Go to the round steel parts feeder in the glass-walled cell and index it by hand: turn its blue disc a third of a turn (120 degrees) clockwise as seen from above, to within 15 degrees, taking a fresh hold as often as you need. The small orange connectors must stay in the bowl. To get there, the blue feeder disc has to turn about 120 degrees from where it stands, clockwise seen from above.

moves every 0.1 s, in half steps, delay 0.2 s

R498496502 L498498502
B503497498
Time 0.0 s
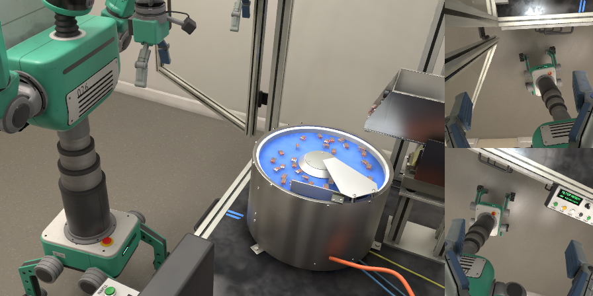C534 R469605477500600501473501404116e385552462 L520604566500600500473500404116e446556610

B510489491
B518478483
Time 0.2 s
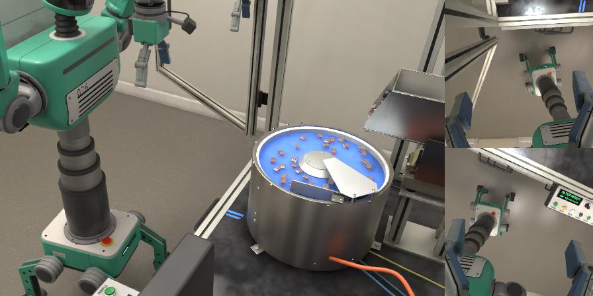C534 R469605477500600501473501404116e385552462 L520604566500600500473500404116e446556610

B526468475
R496504480 B533460469
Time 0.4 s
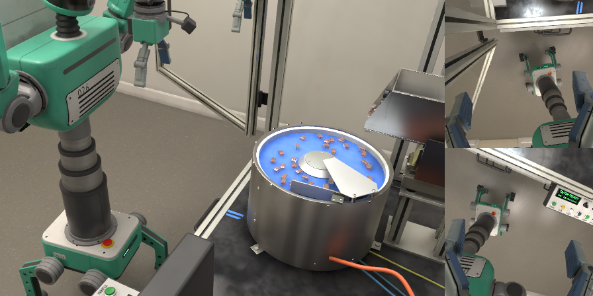C534 R469604474500600500471500404116e385552459 L522604563500600499471499404116e448556607

B538456466
B539454464
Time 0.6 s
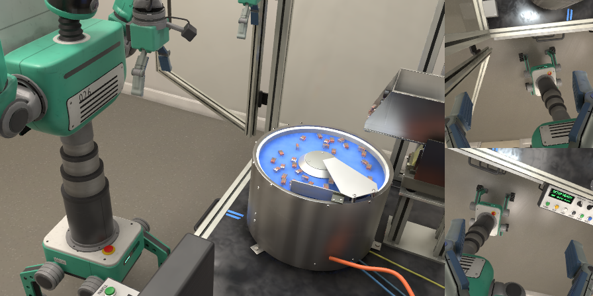C534 R470604462500600500467500406116e385552451 L526604548500600499467499406116e453556596

B538456464
B535461467
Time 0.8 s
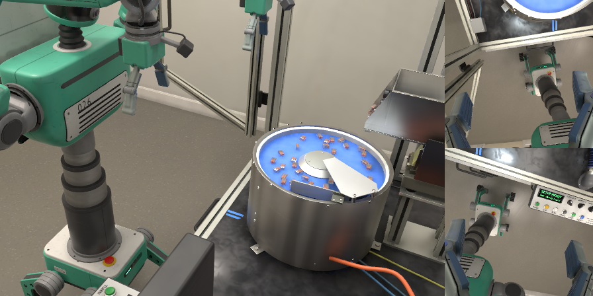C534 R469605443500600501462501408116e384552439 L530604526500600500462500407116e460556580

B529468473
B521476480
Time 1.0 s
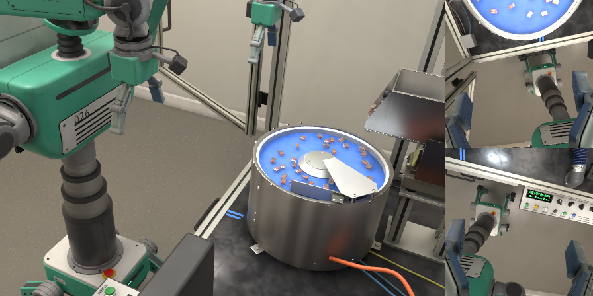C534 R468605426500600501457501410116e383552428 L533604506500600501457500410116e466556565

B513485488
hold
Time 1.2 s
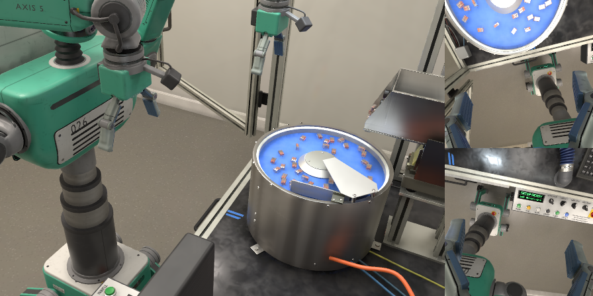C534 R467605415500600501454501411116e382552420 L535604492500600501454501411116e471556553

hold
hold
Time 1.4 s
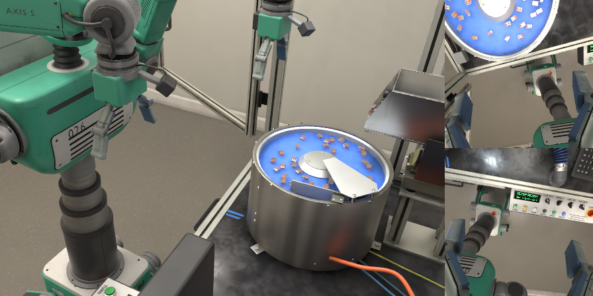C534 R466605411500600501452501412116e382552416 L535604487500600501453501412116e473556548

hold
hold
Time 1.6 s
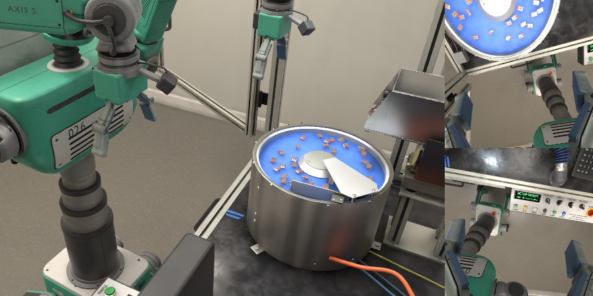C534 R466605413500600501452501412116e382552416 L535604489500600500453500412116e473555548

hold
L494496497
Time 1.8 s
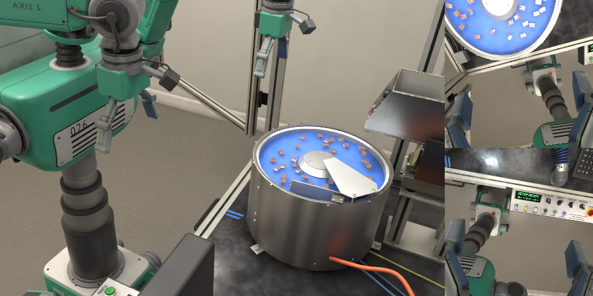C534 R467605414500600500452500412116e382552416 L536604490500600500453500412116e473556548

hold
hold
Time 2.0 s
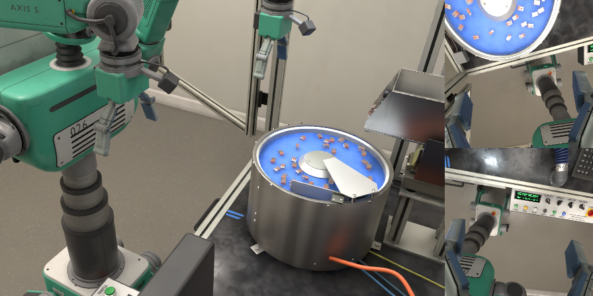C534 R466605412500600501452501412116e381552415 L535604488500600500453500412116e473556547

hold
L500510500500496500482
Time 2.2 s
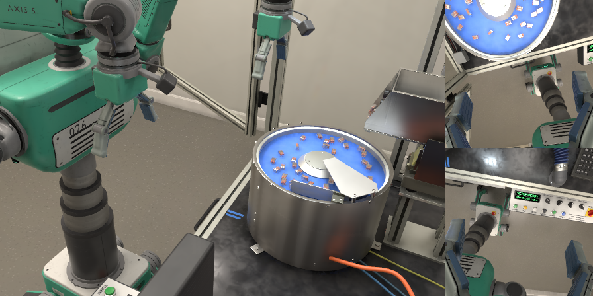C534 R466605412500600501452501412116e381552415 L535604488500600500453500412116e473556547

L500524496500490500464
L501534492500486500500
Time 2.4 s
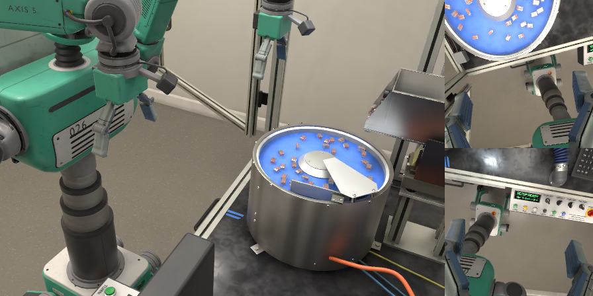C534 R466605412500600501452501412116e381552415 L535604488500600500453500412116e473556547

L501538490500486500460
L499542490500484500460
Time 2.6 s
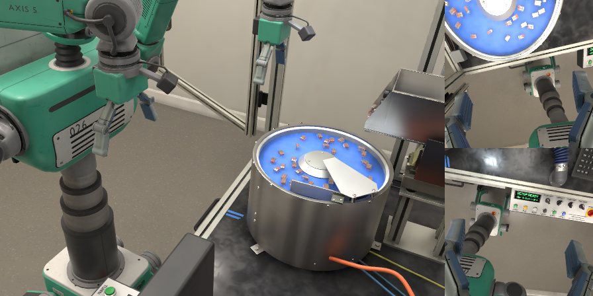C534 R466605412500600501452501412116e381552415 L535607487500600500457500410116e473556546

L499544488498482500460
L501548488498480500469
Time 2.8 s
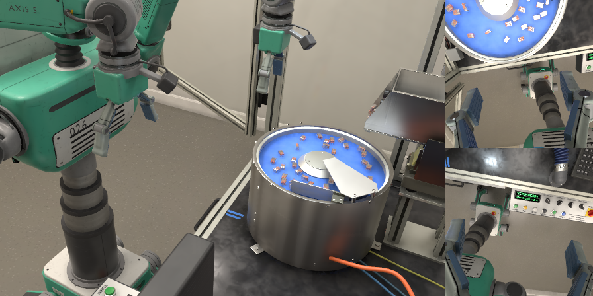C534 R466605412500600501452501412116e381552415 L536612486500600501462500407084e473557544

L503552488500480498466
L501554486500480498500
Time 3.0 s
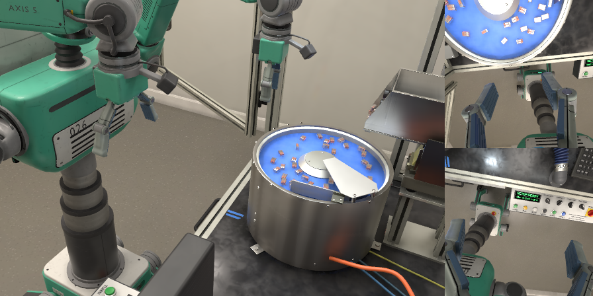C534 R466605412500600501452501412116e381552415 L536617484500600500469500405049e473557542

L501552486500480500478
L501552486500478500500
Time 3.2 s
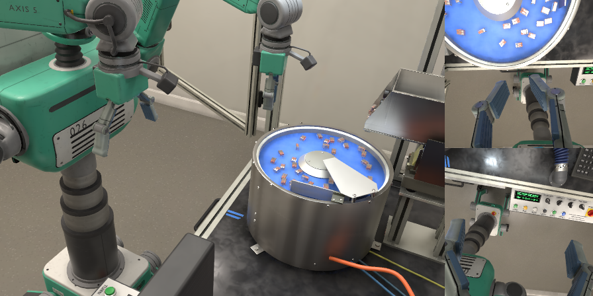C534 R466605412500600501452501412116e381552415 L536624482500600500476500403026e473558540

L503550488498478500487
L503548488498480500500e519516484
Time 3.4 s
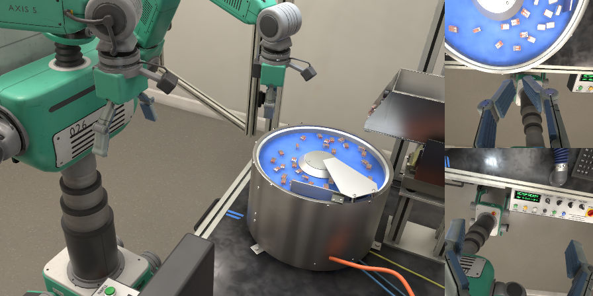C534 R466605412500600501452501412116e381552415 L536630481500600500484500401007e473560537

L501546488500482500500e525516492
L501542490500484498500
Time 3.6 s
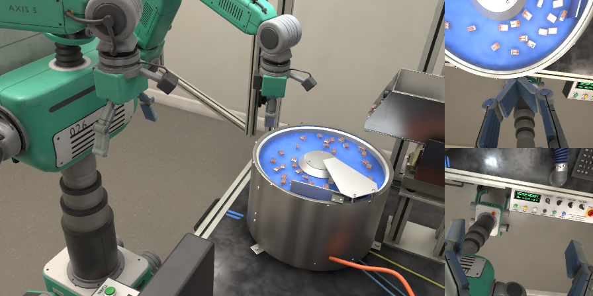C534 R466605412500600501452501412116e381552415 L537636479500600500493500400000e474561534

L501540492500486498500
L499532492498486500500
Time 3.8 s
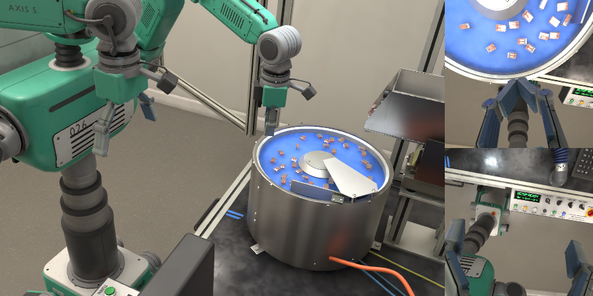C534 R466605412500600501452501412116e381552415 L537641477500600500499500400000e476563533

L500526494498488500500e517514493
L500514498e516510499
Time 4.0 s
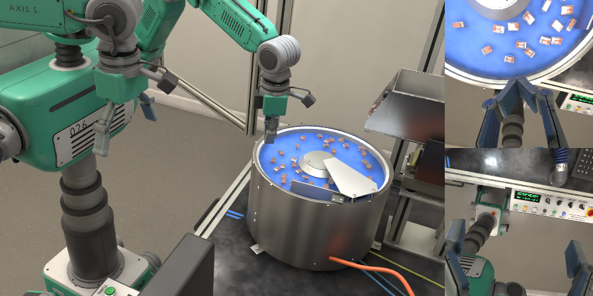C534 R466605412500600501452501412116e381552415 L537645476500600500505500400000e477564531

hold
hold
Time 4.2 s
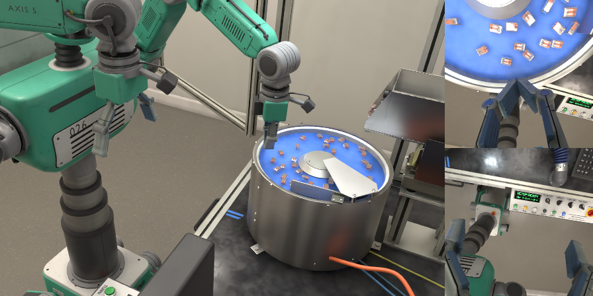C534 R466605412500600501452501412116e381552415 L537648475500600500509500400000e478565531

hold
L500498502
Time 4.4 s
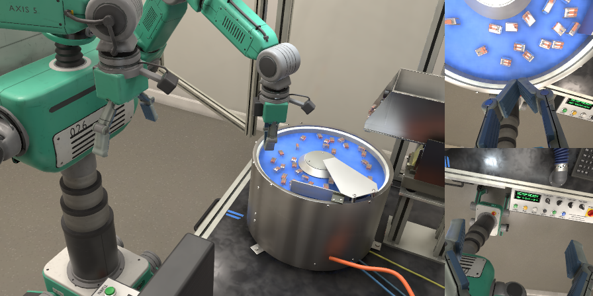C534 R466605412500600501452501412116e381552415 L537648475500600500509500400000e479566531

hold
L498502502
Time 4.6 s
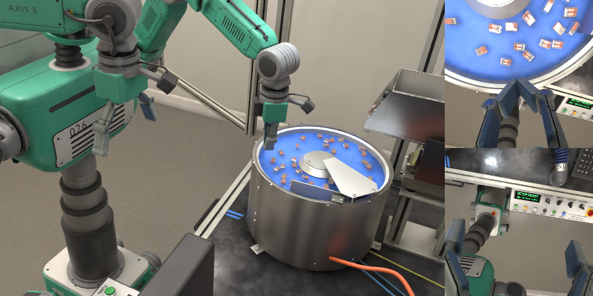C534 R466605412500600501452501412116e381552415 L537648475500600500509500400000e479566531

L498506502
L498508502
